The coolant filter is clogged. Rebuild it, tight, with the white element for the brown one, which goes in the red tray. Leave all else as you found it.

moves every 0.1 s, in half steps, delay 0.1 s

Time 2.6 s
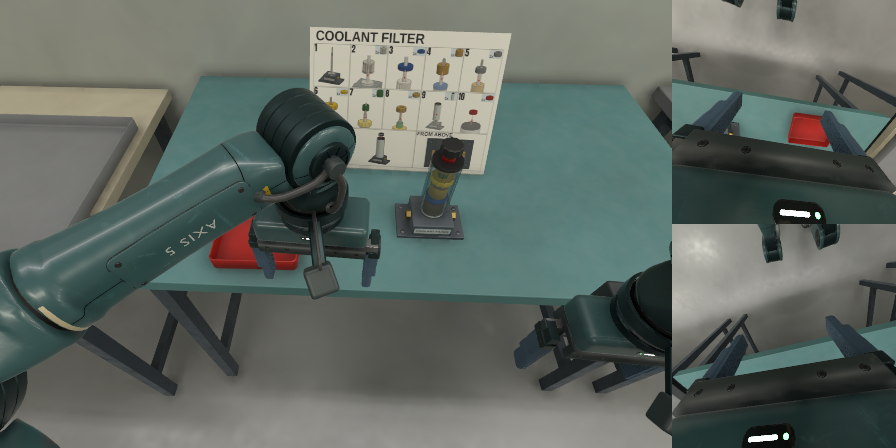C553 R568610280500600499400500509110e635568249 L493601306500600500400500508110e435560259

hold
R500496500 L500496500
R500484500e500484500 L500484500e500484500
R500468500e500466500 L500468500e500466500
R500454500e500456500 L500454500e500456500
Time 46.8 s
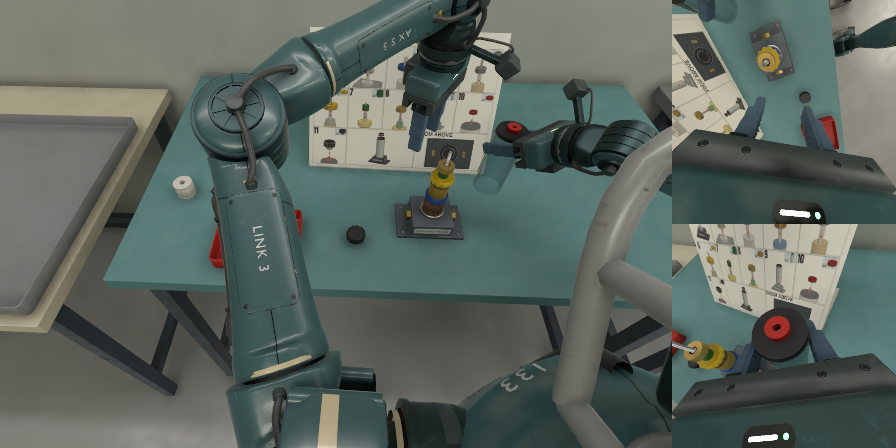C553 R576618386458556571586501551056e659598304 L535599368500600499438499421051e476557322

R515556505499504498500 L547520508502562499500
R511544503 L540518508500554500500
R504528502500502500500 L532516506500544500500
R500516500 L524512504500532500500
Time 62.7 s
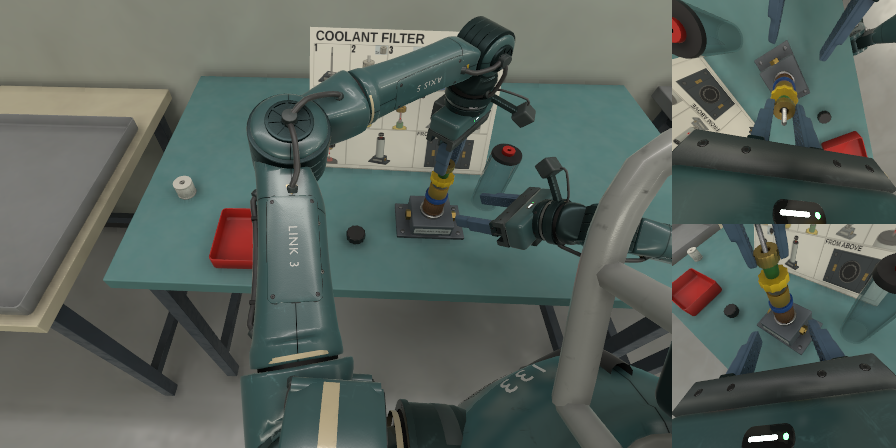C553 R559630355444556561573500568066e662607299 L547617370501600500440500420027e486566327

L501500502498388501500
L501500502500388500500
L501500502500388500500
L501502502500388500500e506482494
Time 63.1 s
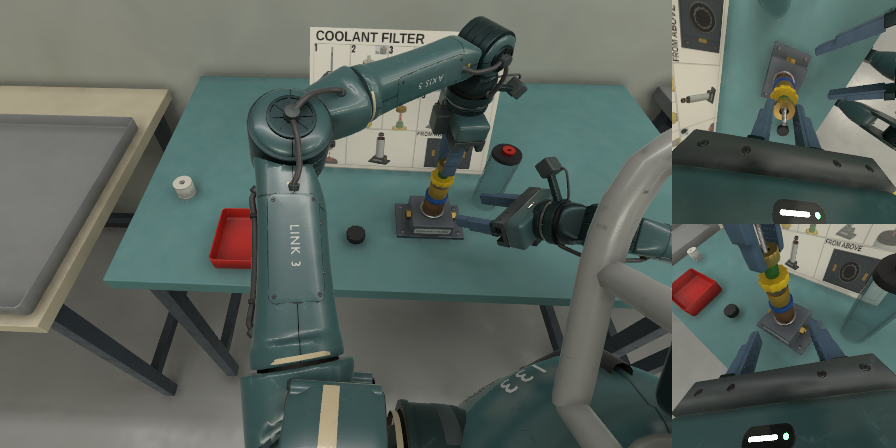C553 R559630355444556561573500568066e662607299 L547617370500600500519500402027e486564326

L502502503500388500500
L502502503498388501500
L502502503500388500500
L502502503500388500500
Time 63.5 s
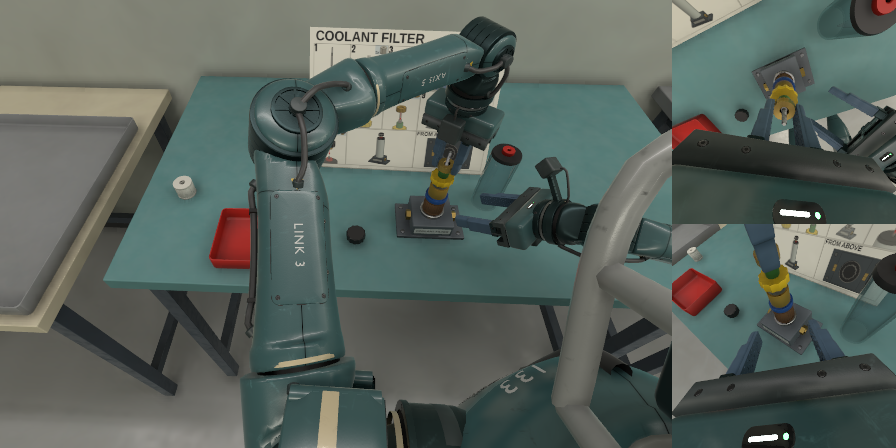C553 R559629355444556561573500568066e662607299 L547617369500600500585500448027e487560325

L502502503500388500500
L501502502500388500500
L499502503500390500500e509478492
L499502503500388500500
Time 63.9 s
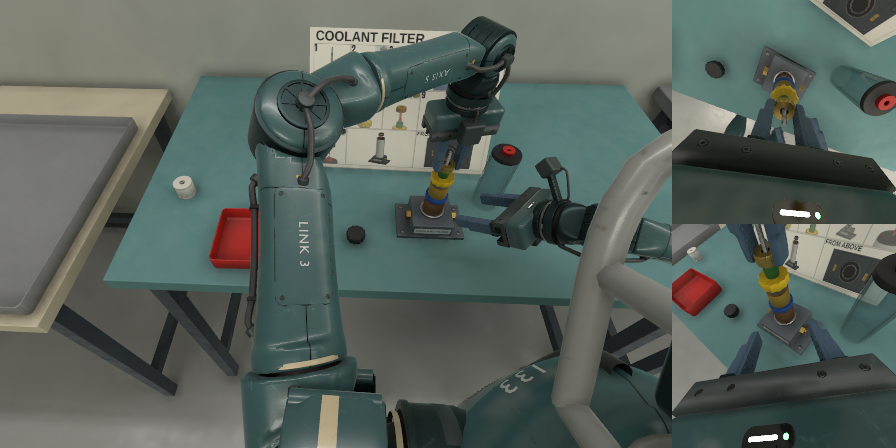C553 R559630355444556561573500568066e662607299 L548617369500600500596500529027e488557324

L499502503500388500500
L499502503500388500500
L499502503498388501500
L499502503498390501500
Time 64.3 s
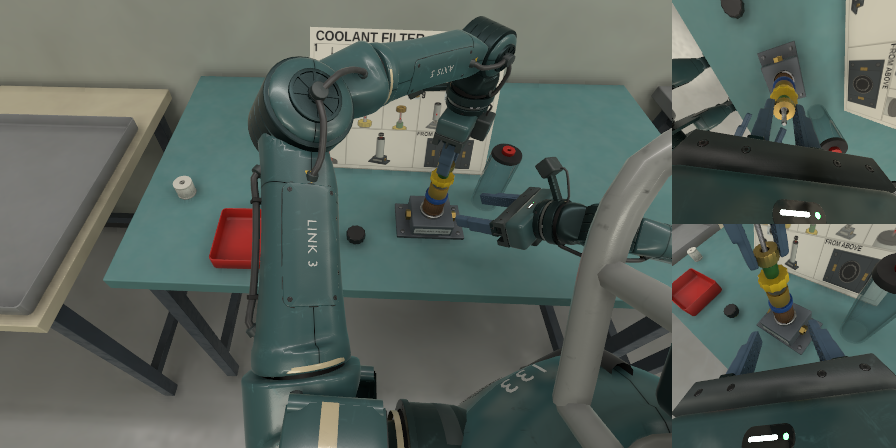C553 R559630355444556561573500568066e662607299 L548616370500600500543500590027e490553322

L498502501500404500500
L498502501500422500500
L498502501498454501500
hold
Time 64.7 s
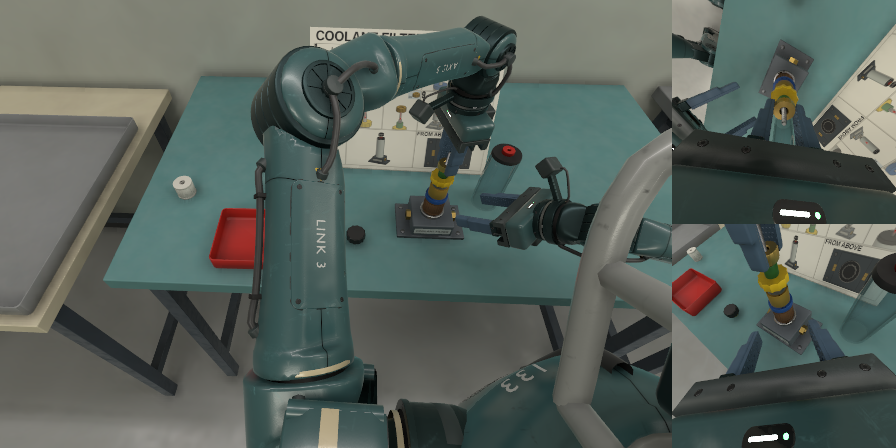C553 R559630355444556561573500568066e662607299 L548616370500600500473500596027e492550320

L500502500500498500500
hold
hold
L500502500500532500513
